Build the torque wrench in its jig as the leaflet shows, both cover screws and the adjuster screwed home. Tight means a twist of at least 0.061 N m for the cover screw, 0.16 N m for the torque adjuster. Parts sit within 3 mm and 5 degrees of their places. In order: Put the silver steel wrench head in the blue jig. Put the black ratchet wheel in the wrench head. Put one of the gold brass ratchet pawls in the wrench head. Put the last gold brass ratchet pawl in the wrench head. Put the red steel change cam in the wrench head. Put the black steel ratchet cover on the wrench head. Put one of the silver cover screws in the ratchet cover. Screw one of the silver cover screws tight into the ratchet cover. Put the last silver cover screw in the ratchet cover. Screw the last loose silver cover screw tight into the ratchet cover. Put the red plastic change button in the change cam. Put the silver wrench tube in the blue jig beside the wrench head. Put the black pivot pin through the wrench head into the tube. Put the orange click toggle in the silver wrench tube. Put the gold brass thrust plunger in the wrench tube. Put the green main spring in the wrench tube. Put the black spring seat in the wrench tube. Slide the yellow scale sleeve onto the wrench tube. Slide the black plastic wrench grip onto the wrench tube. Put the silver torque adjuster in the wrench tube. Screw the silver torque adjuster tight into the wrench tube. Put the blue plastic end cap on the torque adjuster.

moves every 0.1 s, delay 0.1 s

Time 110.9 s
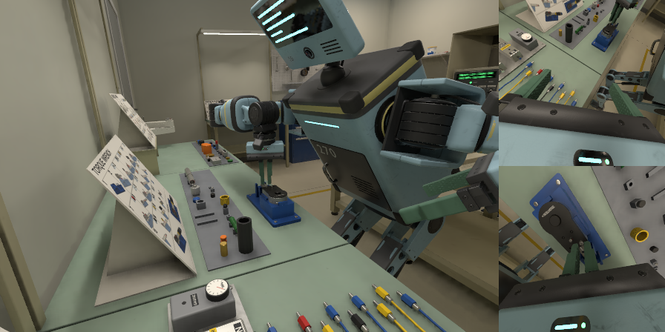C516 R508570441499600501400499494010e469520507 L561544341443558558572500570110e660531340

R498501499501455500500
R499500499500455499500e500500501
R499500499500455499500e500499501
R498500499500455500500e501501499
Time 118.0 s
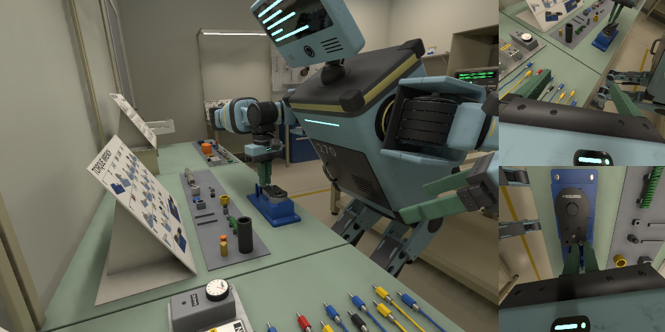C516 R507571440500600501421501438010e469524506 L561544341443558558572500570110e660530340

R499500498500455499500e500500499
R500500498500455499500e500501498
R500500498500455500500e500501498
R500500498500455500500e500501498
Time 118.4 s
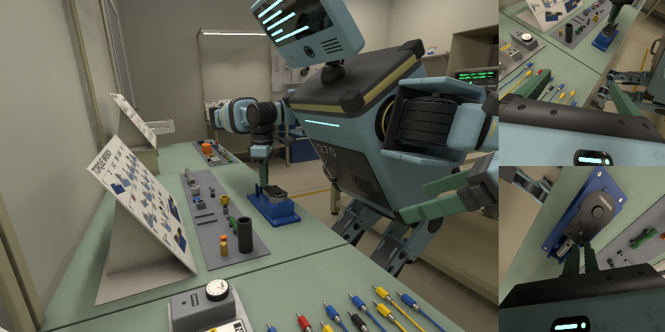C516 R507571439500600501480501402010e469524506 L561544341443558558572500570110e660531340

R500500498500455500500e500500498
R501500498501455499500
R501500498501454499500
R501501498500456500500
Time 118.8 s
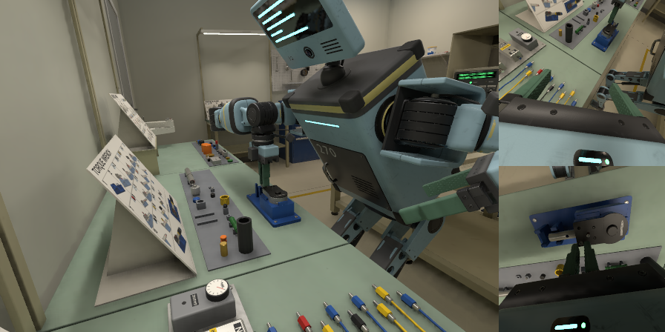C516 R507571438500600501547501412010e469524505 L561544341443558558572500570110e660531340

R501500499500464500500
R501500500500475500500
R501500499500487500500
hold
